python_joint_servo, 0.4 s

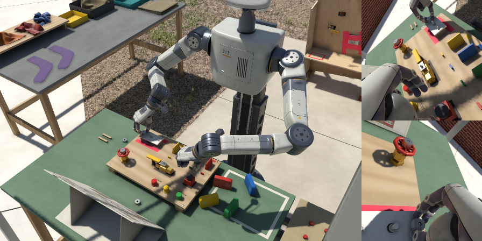R joints 3 49 -23 129 12 -92 71, 435 -313 926, 0 0 -100, 85 -53 0, 15, tips 15 32 124, 24 61 125, 6 62 126, -10 43 56, -22 42 51. L joints 65 29 -69 85 92 -67 -43, 551 30 992, 0 -1 -100, 0 100 -1, 41, tips 15 -19 124, 24 -75 126, 7 -74 125, -10 -40 66, -22 -39 60. Torso joints 788. Base. Camera 1294 532 2013, -61 -44 -65, -57 82 -3
right.servo_j([0.054, 0.860, -0.398, 2.258, 0.201, -1.606, 1.237])
right.gripper.move(0.015)
right.move_thumb(0.015, 0.032, 0.124)
right.move_index(0.024, 0.061, 0.125)
right.move_middle(0.006, 0.062, 0.126)
right.move_ring(-0.010, 0.043, 0.056)
right.move_little(-0.022, 0.042, 0.051)
left.servo_j([1.127, 0.502, -1.203, 1.484, 1.601, -1.168, -0.749])
left.gripper.move(0.041)
left.move_thumb(0.015, -0.019, 0.124)
left.move_index(0.024, -0.075, 0.126)
left.move_middle(0.007, -0.074, 0.125)
left.move_ring(-0.010, -0.040, 0.066)
left.move_little(-0.022, -0.039, 0.060)
torso.move(0.788)
base.move(0.000, 0.000, 0.000)

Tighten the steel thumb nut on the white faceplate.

right.servo_j([-0.005, 0.985, -0.359, 2.265, 0.331, -1.383, 1.087])
right.gripper.move(0.024)
right.move_thumb(0.015, 0.027, 0.124)
right.move_index(0.023, 0.065, 0.126)
right.move_middle(0.006, 0.067, 0.125)
right.move_ring(-0.010, 0.042, 0.057)
right.move_little(-0.021, 0.042, 0.051)
left.servo_j([1.127, 0.502, -1.204, 1.485, 1.600, -1.168, -0.747])
left.move_index(0.024, -0.075, 0.125)
left.move_little(-0.021, -0.039, 0.060)
